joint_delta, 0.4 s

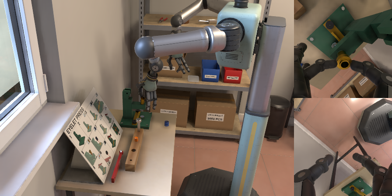R joints 98 51 -115 120 -71 -5 3, 431 -249 203, 0 0 -100, -90 44 0, 39, tips 0 -29 145, 23 102 129, 0 27 147, -23 102 129. L joints 85 34 -111 113 -63 -30 -46, 497 133 147, 31 -3 -95, 81 -52 28, 23, tips 0 23 129, 23 -78 145, 0 -18 131, -23 -77 145. Torso joints 821. Base. Camera -59 1522 944, 32 -83 -47, -93 -37 1

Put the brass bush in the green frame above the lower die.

R500500500500500500500499t500500500i500500500m500500500r500500500 L497504507477505545477485t500493496i500500500m500512495r500500500 B500500500
